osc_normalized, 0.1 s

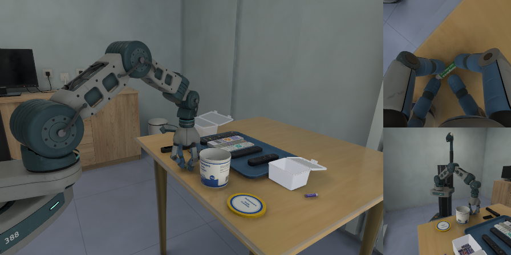R 390 530 18, 0 0 -100, 70 71 0, 13, tips 0 -18 154, 29 0 158, 0 15 153, -28 0 158. Camera 619 -315 443, -23 93 -30, 97 24 1

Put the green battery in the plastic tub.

[0.000, 0.000, 0.006, 0.000, 0.000, 0.000, 0.84, 0.000, 0.000, 0.000, 0.000, 0.000, 0.000, 0.000, 0.000, 0.000, 0.000, 0.000, 0.000]
